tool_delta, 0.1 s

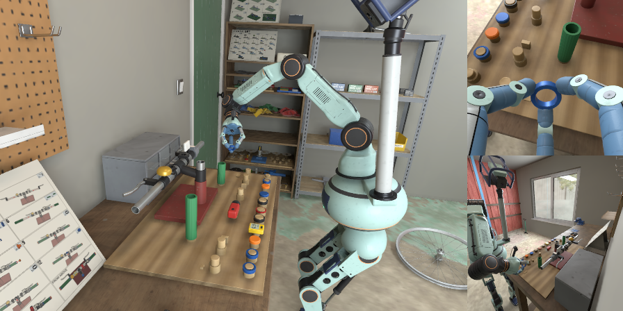R 11 398 1226, 4 61 -79, -89 38 25, 26, tips 0 -20 146, 19 11 146, -19 11 146. Base. Camera 1410, 2 34 94, 100 -5 0

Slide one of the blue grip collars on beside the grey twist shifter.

R517553482500536485485t500517492i476489487m523487486 B500500500
